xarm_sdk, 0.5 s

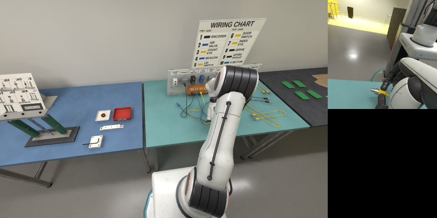R 419 -313 887, -13 -35 -93, -94 35 0, 1, tips 24 50 154, 26 80 157, 9 64 89, -14 61 80, -32 59 72. Base. Head -8 49. Camera 19 145 1594, 65 -9 -75, -14 -99 0
arm.set_servo_cartesian([419.0, -312.8, 886.5, -179.7, -21.9, -110.8])
arm.set_gripper_position(5)
arm.move_thumb(24.3, 49.9, 154.1)
arm.move_index(25.9, 79.7, 156.5)
arm.move_middle(9.0, 64.3, 89.1)
arm.move_ring(-14.1, 61.3, 79.5)
arm.move_little(-31.7, 59.4, 71.9)
base.move(0.0, 0.0, 0.0)
head.move(-7.8, 48.6)

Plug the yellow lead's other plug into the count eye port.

arm.set_servo_cartesian([450.8, -271.5, 913.9, -180.0, -21.9, -91.1])
arm.set_gripper_position(0)
arm.move_thumb(25.8, 58.4, 150.5)
arm.move_index(27.4, 71.2, 152.0)
arm.move_middle(9.0, 64.3, 89.5)
arm.move_ring(-14.3, 61.6, 79.4)
arm.move_little(-31.2, 59.4, 71.8)
base.move(0.1, -0.1, 0.0)
head.move(-7.6, 48.6)
